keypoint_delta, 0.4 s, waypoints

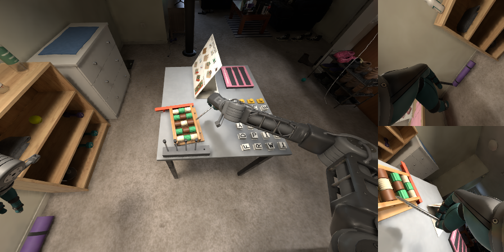R 138 543 487, 13 87 47, -59 -31 74, 4, tips 15 37 124, 24 55 125, 7 56 125, -10 43 56. L -604 511 -9, 2 87 -49, 100 2 7, 21, tips 15 -21 124, 15 -72 125, 7 -44 74, -10 -41 66. Base. Head -20 57. Camera 695, 0 84 54, 100 0 0

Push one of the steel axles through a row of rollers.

R534538618473522416490533417t501509497i498496498m500497499r500500500 L500500500496500500504500500t500500500i500500500m500500500r500500500 B500500500 E500500
